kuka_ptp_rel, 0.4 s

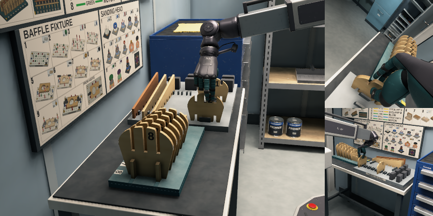R joints 5 78 138 38 -80 -97, 647 60 120, 0 0 -100, 10 100 0, 20, tips 15 30 122, 23 65 123, 6 65 123, -9 31 78, -18 32 70. Torso joints 687. Base. Camera 625 1204 518, 16 -92 -36, -99 -15 -4

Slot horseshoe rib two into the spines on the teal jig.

GRIP(4.8)
SET_thumb({thumb_x 0.0, thumb_y 5.8, thumb_z 0.0})
SET_index({index_x 0.0, index_y -4.0, index_z -1.0})
SET_middle({middle_x 0.0, middle_y -8.1, middle_z 0.1})
